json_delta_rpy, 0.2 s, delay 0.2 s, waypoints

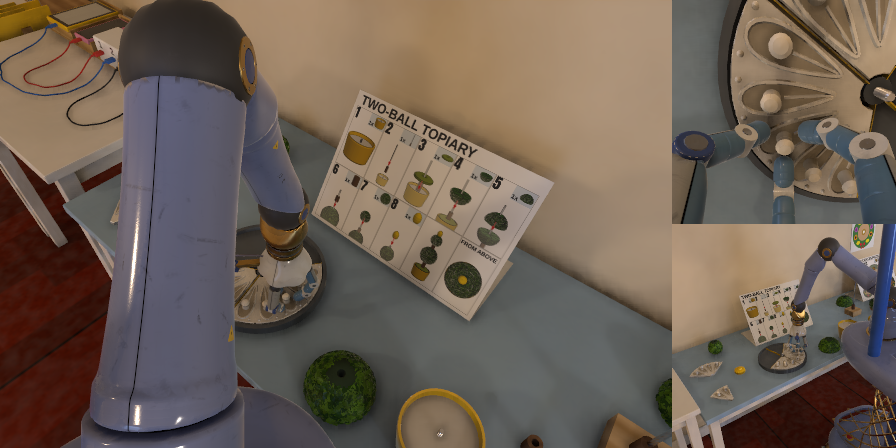R 342 312 40, -2 5 -100, 85 52 1, 28, tips 0 -22 146, 19 11 147, -20 11 146. Base. Camera 116 -92 743, 44 52 -74, 79 -61 4

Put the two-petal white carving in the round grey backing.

{"arm": {"position": {"x": -3.9, "y": 1.9, "z": 36.2}, "rotation": {"roll": -0.4, "pitch": 0.1, "yaw": -0.5}, "grip": 0.21, "thumb": {"thumb_x": 0.0, "thumb_y": -1.0, "thumb_z": 1.0}, "index": {"index_x": 0.7, "index_y": 0.4, "index_z": 0.0}, "middle": {"middle_x": 0.0, "middle_y": 0.0, "middle_z": 1.0}}, "base": {"forward": 0.4, "left": -0.3, "turn_left": 0.0}}
